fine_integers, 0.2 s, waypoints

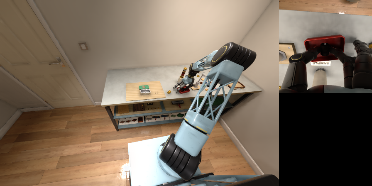R 671 -453 31, 0 2 -100, 6 100 2, 23, tips 0 -27 176, 30 96 176, 0 20 178, -30 108 170. Camera 18 189 804, 66 -12 -75, -18 -98 0
67102,-45285,3074,1001,31391,334,2321,0,-2656,17553,3034,9552,17619,0,1995,17760,-3034,10775,17049

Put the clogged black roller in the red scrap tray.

67108,-45300,3055,1001,31392,328,850,0,-1756,17303,3034,9524,17631,0,695,17310,-3034,10796,17039
